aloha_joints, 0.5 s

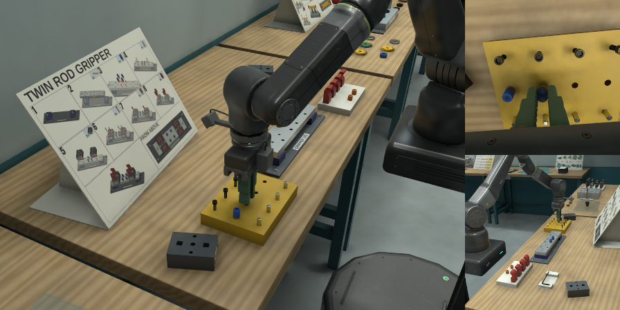R joints -64 52 72 0 56 64, 368 497 53, 0 0 -100, 1 -100 0, 13. Torso joints 501. Base. Camera 53 1173 616, 39 -75 -53, -88 -47 1
[-1.125, 0.916, 1.256, 0.005, 0.970, 1.115, 0.11, 0.501, 0.000, 0.000, 0.000]

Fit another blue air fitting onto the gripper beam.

[-1.035, 0.725, 1.469, 0.005, 0.949, 1.025, 0.00, 0.501, 0.000, 0.000, 0.000]
